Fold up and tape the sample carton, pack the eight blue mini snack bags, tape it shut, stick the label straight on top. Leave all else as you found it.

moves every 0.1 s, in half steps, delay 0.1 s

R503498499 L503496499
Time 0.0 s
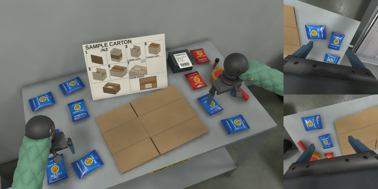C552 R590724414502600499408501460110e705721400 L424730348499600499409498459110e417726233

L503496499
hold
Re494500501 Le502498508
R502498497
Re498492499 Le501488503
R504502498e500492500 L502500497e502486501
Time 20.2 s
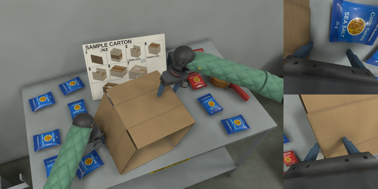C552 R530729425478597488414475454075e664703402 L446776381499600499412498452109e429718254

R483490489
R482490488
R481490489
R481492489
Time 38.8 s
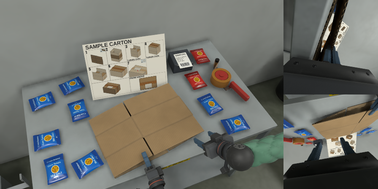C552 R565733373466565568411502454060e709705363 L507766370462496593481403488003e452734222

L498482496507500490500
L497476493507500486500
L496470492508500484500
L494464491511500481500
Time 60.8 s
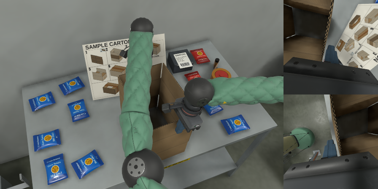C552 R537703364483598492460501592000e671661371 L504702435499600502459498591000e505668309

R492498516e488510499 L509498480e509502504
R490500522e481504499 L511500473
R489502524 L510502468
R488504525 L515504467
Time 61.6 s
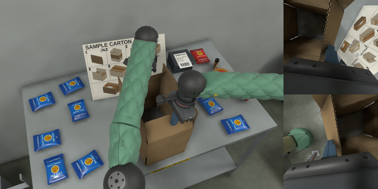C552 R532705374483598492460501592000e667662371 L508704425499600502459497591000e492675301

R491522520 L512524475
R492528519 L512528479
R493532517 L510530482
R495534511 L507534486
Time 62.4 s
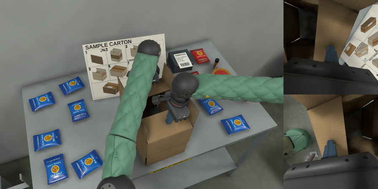C552 R530716380483598492460500592000e665668371 L511715419499600502459498591000e487684297

R501538498 L499534497
R503534495 L498532499
R503526495 L498526499
R503518495 L498522499
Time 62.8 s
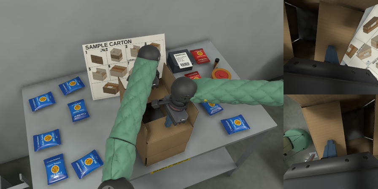C552 R530722380483598492460501592000e665671371 L511721419499600502459498591000e487687296

R502514497 L498516499
hold
R501506498
hold
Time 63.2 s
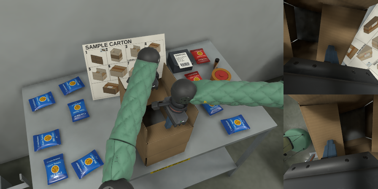C552 R530723380483598492460501592000e665672371 L510722419499600502459498591000e487688296

hold
R501500498 L501500496
R501494498 L501494496
R501486496 L499486497
R502480494 L499478497
R502472494 L499470497
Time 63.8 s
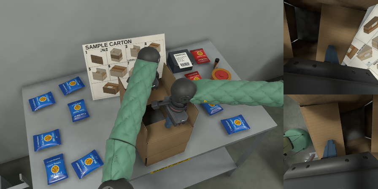C552 R530722380483598492460501592000e665670371 L510721419499600502459498591000e487687297

R502464494 L499464497
R502460494 L501462498
R501462496 L502464497
R501468498 L504468498
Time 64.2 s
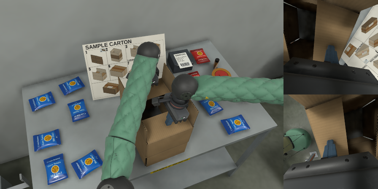C552 R530715379483598492460501592000e665667371 L510714419499600502459498591000e487683297

R500474500 L501472498
R500478500 L503476499
R501482498 L501482498
L504488498e518490512
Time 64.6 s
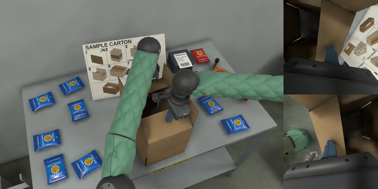C552 R530710380483598492460501592000e665665371 L510710419499600502459498591000e487681298

L502494497
hold
hold
hold
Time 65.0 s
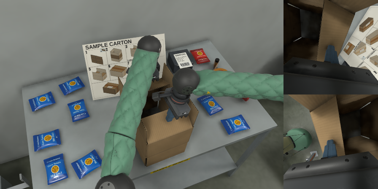C552 R530710380483598492460501592000e665665371 L510709419499600502459498591000e487680298

hold
R503498499 L503498499
hold
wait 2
Le517490514
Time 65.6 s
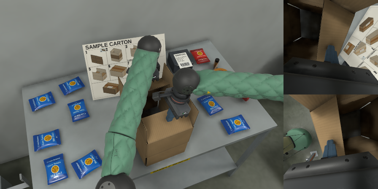C552 R530710380483598492460501592000e665665371 L510709420499600502459498591000e487680298

L504496498e510468510
Le507454507
Re488508499 Le507450507
Le509452508
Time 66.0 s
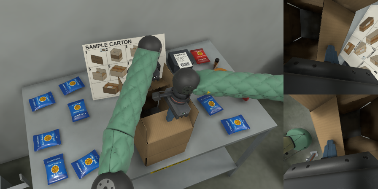C552 R530710380483598492460501592000e665665371 L511709420499600502459498591000e485671297

Re487506498 Le513452509
Le518450512
Le521456512
Le523456513
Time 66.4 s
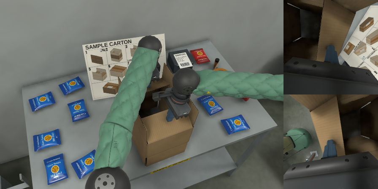C552 R530710380483598492460501592000e665665371 L511709420499600501459498591000e484660295

hold
Le523494516
hold
hold
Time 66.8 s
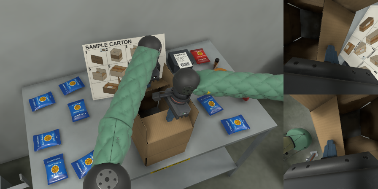C552 R530710380483598492460501592000e665665371 L511709419499600502459498591000e484654295

L501496498
hold
hold
R502500497 L502498497
R501502498 L502502497
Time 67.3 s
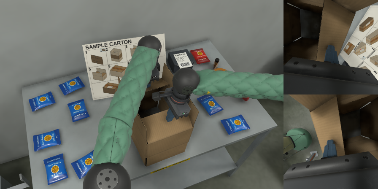C552 R530710380483598492460501592000e665664371 L511709420499600502459498591000e484654295

R501508498 L501508498
R501512498 L501512498
R501518498 L501518498
R501522498 L501522498
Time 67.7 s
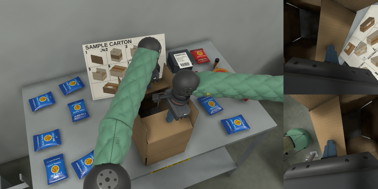C552 R530713380483598492460501592000e665666371 L511712420499600502459498591000e484656295

R502526497 L501526498
R502528494 L502526497
R502528494 L502526497
R501528496 L500526500
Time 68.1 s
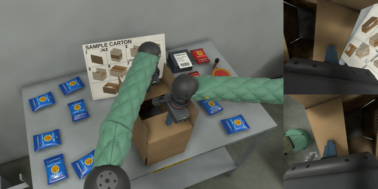C552 R530718379483598492460500592000e666669371 L511717419499600501459498591000e483659295

R503528495 L499526502e524522519
R503528495 L499526502
R503528492 L497526505
R504526491 L496530509
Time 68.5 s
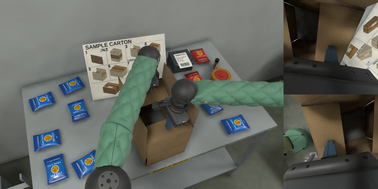C552 R530723379483598492460501592000e666672371 L510722420499600502459498591000e484661296

R505526489 L496528509
R505524489 L496524509
R505518489 L495518507
R507512490 L498514503
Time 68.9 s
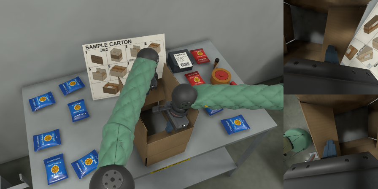C552 R531728377483598492460501592000e667674371 L509727423499600502459498591000e486664298

R506508492 L499508502
hold
hold
R501500498 L499500497
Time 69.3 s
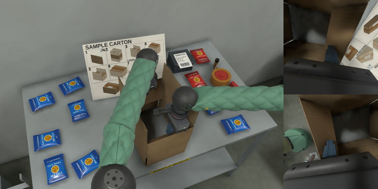C552 R531728376483598492460501592000e667675371 L509728423499600502459498591000e487664298

R502494501 L501496496
R501488503 L500492493
R499480504 L502482489
R498472503 L502474489
R499462502 L502462489
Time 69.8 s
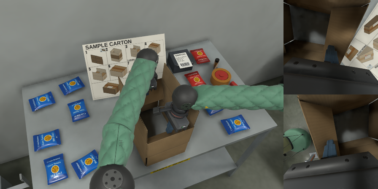C552 R531727377483598492460501592000e667673371 L510726422499600501459499591000e485663297

R502458501 L503456492e520488514
R501456503 L503452495
R499456504 L505454496
R499458504 L503458495
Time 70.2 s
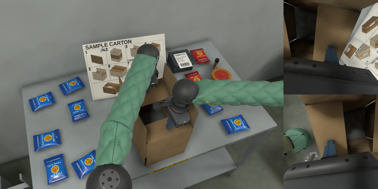C552 R531719378483598492460501592000e666669371 L510718421499600502459498591000e485658296

R499458502 L502458497
R498462499 L503462495
R498468499 L505468493
R500474500 L502474494
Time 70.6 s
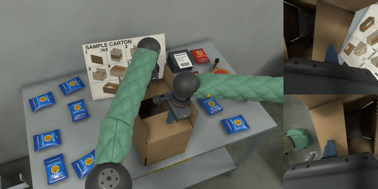C552 R530711379483598492460501592000e666666371 L510711421499600502459498591000e485655295

R502482501 L502480494
R503490499
hold
hold
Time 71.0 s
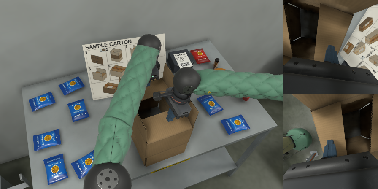C552 R530708379483598492460501592000e666665371 L510708420499600502459498591000e484655295

L501496498
R501494498 L501494498
R501488498 L502486497503498499500
R501478496499500502500 L505478496504496498500
R501466496498500503500 L505466496505494496500e513496509
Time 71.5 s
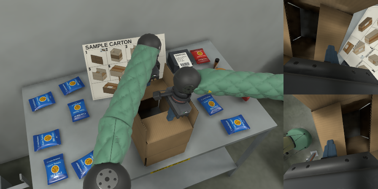C552 R530707379483598492460501592000e666664371 L511706420500600503458497591000e484654294

R501454496498500506500 L506454495505492493500e513490509
R501444496497500508500 L505440493507490493500
R499436497497500508500 L506436492508490491500
R502432501496500509500 L502432489511488491500
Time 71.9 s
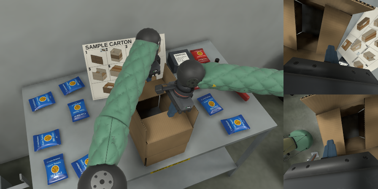C552 R530696379478597490460501592000e667661371 L511695419504600508452495587000e481649291

R505436503496500509500 L500436483512484489500
R514450512496500509500e510496500 L493448471515482486500e468500473
R519462518496500509500 L487466459514480483500e453508458
R527474524495500511500 L479478449516480484500
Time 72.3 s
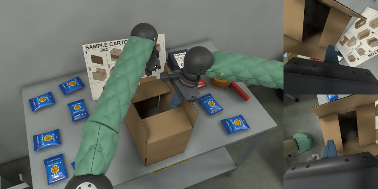C552 R532686381472595487460501592000e671658371 L510685414512598519441492580000e471647282

R529482525496500509500 L477486448516480484500
R531490529496500509500 L477492445517478482500
R531494529496500509500 L476496443517478482500
R531498529496500509500 L477496441516480484500
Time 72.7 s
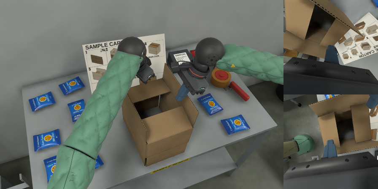C552 R538684387465592484460501592000e679660371 L505684403519593533428490569000e457651266

R532496527496500509500 L477496441516480484500
R532494527496500509500 L478494444516480484500e455528431
R534496528496500509500 L473496443517480482500e457528427
R533496530497500508500 L474494446514480483500
